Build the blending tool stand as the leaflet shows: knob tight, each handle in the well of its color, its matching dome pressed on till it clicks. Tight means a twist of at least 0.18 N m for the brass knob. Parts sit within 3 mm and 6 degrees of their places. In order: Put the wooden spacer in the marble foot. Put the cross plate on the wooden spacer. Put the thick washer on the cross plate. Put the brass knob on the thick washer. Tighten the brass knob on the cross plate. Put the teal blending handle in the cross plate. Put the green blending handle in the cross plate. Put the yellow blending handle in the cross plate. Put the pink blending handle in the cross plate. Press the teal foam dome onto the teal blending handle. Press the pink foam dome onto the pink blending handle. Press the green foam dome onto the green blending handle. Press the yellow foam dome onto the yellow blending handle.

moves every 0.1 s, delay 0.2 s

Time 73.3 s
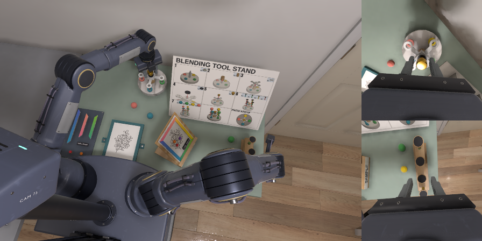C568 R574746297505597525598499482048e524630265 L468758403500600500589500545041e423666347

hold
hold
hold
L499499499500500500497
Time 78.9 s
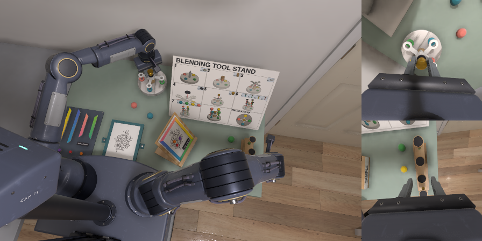C568 R574746297505597525598499482048e524630265 L468758403500600500410500456037e409674357

L499499499500499500500
L499499499500493500500
L499499500500485500500
L500499500500472500500
L500499499500460500500
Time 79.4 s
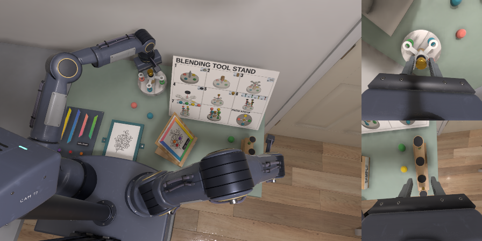C568 R574746297505597525598499482048e524630265 L468758403499600500412499453038e409674357

L499499499500453500500
L498499499500450500500
L499499499501450500500
L499499499500451500500
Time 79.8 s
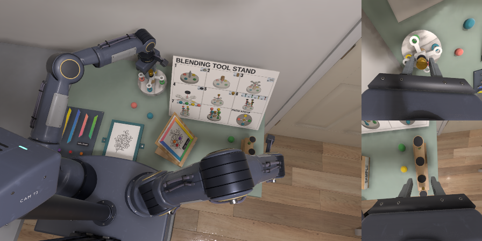C568 R574746297505597525598499482048e524630265 L468758403499600499448499415038e411672356

L499499499500449500500
L499499499500449500500
L499499499500449500500
L499499499500450500500
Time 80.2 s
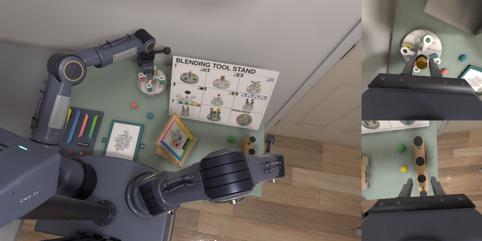C568 R574746297505597525598499482048e524630265 L467758403500600499518499402038e414670354

L499499499500449500500
L498499499500449500500
L498499499500449500500
L499499499500450500500
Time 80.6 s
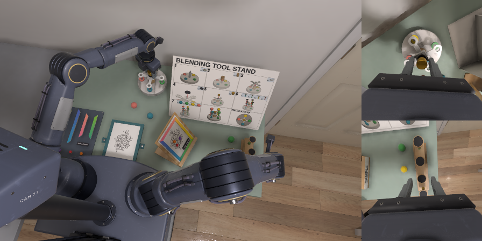C568 R574746297505597525598499482048e524630265 L468758403500600499580500440038e417668351

L499499499500452500500
L499499500500454500500
L499499500500465500500
L499500500500478500500
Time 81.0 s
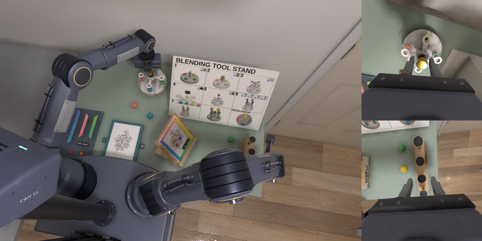C568 R574746297505597525598499482048e524630265 L468758403500600499600500508038e421666349

L499499499500490500500
L499499499
hold
L499499499500500500497
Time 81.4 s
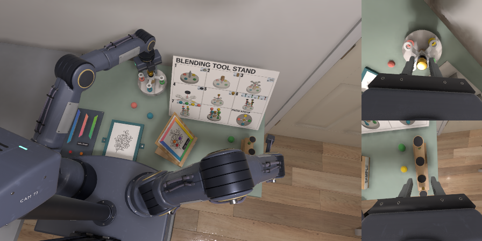C568 R574746297505597525598499482048e524630265 L468758403500600499590500544038e423666347

hold
hold
hold
L499500500501500500497
hold
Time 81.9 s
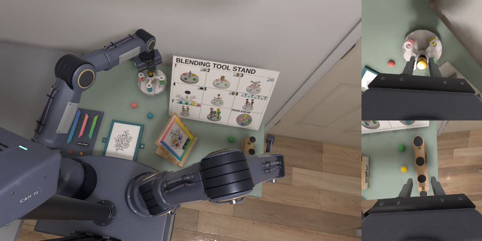C568 R574746297505597525598499482048e524630265 L468758403500600499590500544035e423666347

L499499499500500500497
hold
L499499499500500499497
hold
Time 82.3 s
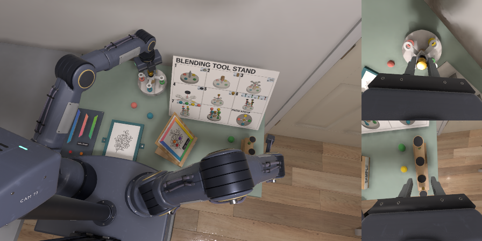C568 R574746297505597525598499482048e524630265 L468758403500600500590500544029e423666347

L498499499500500500497
hold
L498499499500500500497
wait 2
L498500499
L498501499500501500500
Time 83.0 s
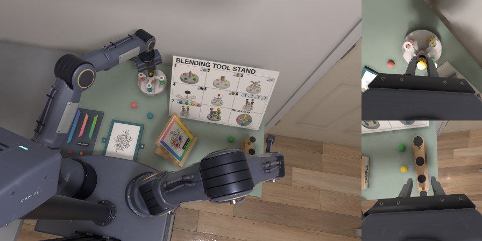C568 R574746297505597525598499482048e524630265 L468758403501600500590500544026e423666347

L498501499500506500500
L498501499500512500500
L498501499500523500500
L498501499500533500500
L498501499500538500500
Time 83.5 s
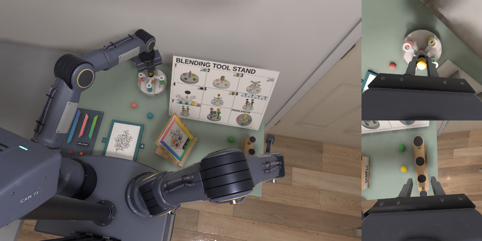C568 R574746297505597525598499482048e524630265 L468758403501600499594500533026e422666348

L498501499500541500500
L498501499500541500500
L498501499500542500500
L498501499500541500500
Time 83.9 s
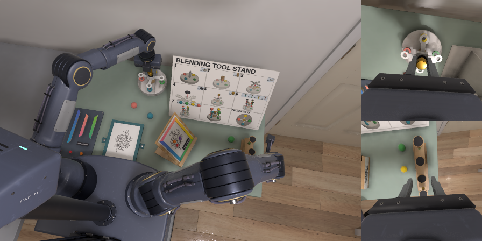C568 R574746297505597525598499482048e524630265 L468758403500600499596500471026e419667350

L498501499500541500500
L498501499500542500500
L497501499500542500500e490506507
L497501499500541500500
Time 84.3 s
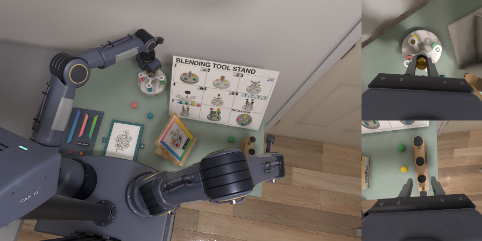C568 R574746297505597525598499482048e524630265 L468758403500600499568500427026e417668351

L497501499500541500500
L497501499500541500500
L497501499500541500500
L497501499500541500500
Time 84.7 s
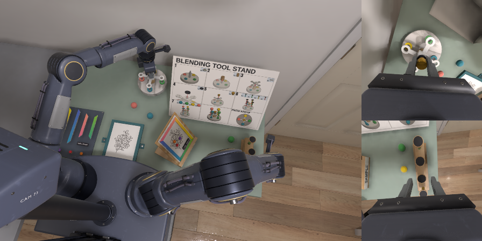C568 R574746297505597525598499482048e524630265 L468758403500600500515500401026e414670354

L497501499500541500500
L497500499500542500500
L497500499500541500500
L497500499500540500500
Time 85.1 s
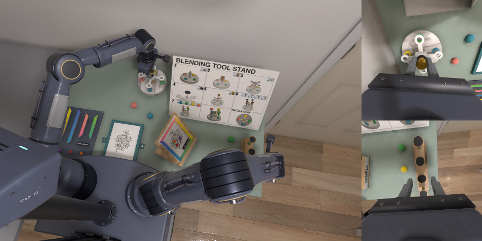C568 R574746297505597525598499482048e524630265 L468758403500600500450500413026e411672356

L497501499500537500500
L497500499501528500500
L497500499501519500500
L497500499500510500500
